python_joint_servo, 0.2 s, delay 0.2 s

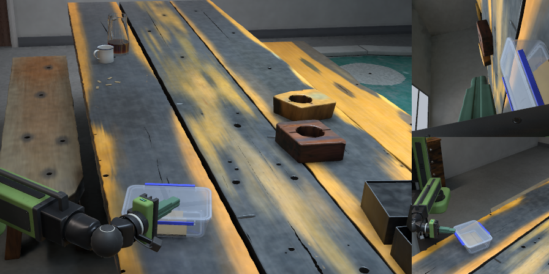R joints 92 49 85 -88 0, 288 -583 158, 99 -6 -9, -9 -1 -100, 0. Torso joints 430. Camera -810 -1292 969, 79 44 -43, 51 -86 4
arm.servo_j([1.599, 0.049, 1.483, -1.542, -0.008])
arm.gripper.move(0.000)
torso.move(0.430)

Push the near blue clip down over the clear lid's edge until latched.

arm.servo_j([1.579, 0.050, 1.099, -1.582, -0.007])
